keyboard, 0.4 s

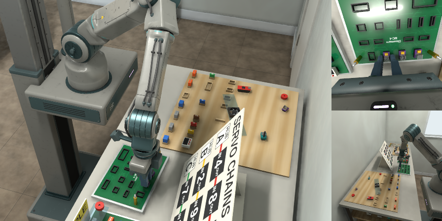R -53 944 747, 0 100 0, 34 0 94, 18. Base. Camera 1835, 0 67 74, 100 0 0

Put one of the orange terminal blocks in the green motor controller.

> d1 r24 w4 q1
